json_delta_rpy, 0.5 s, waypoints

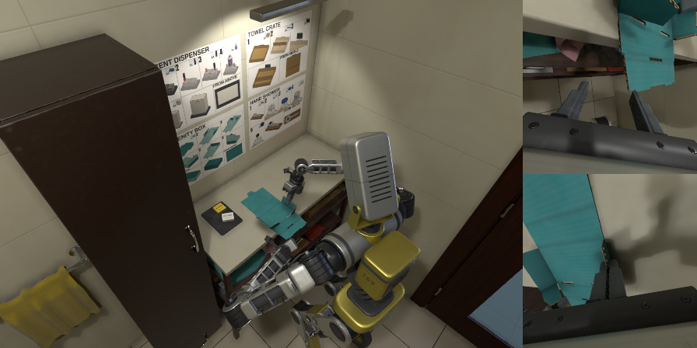R 492 -57 848, -3 35 -94, 11 -93 -35, 2. L 327 87 791, 46 -56 -68, -21 -82 53, 63. Base. Camera -257 662 2032, 58 -43 -69, -60 -80 0

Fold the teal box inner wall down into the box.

{"right": {"position": {"x": 0.0, "y": 0.0, "z": -4.0}, "rotation": {"roll": -0.4, "pitch": 0.1, "yaw": 0.1}, "grip": 0.00}, "left": {"position": {"x": 16.2, "y": 8.2, "z": 28.2}, "rotation": {"roll": -0.1, "pitch": 0.0, "yaw": -1.0}}}
